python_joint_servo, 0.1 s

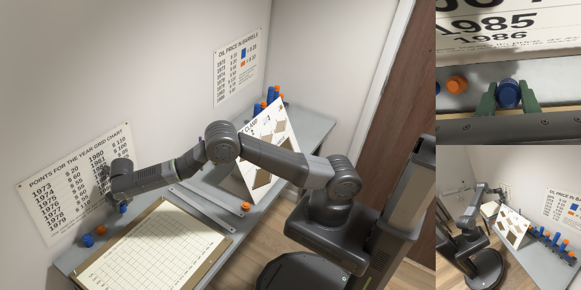R joints -41 73 37 -11 59 46, 704 434 44, 26 1 -97, 0 -100 -1, 33. Torso joints 455. Base. Camera -81 882 1011, 46 -63 -62, -80 -60 1
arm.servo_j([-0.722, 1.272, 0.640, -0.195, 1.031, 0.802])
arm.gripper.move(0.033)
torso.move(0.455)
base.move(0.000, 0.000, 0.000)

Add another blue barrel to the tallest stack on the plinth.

arm.servo_j([-0.691, 1.172, 0.765, -0.190, 1.004, 0.773])
arm.gripper.move(0.000)
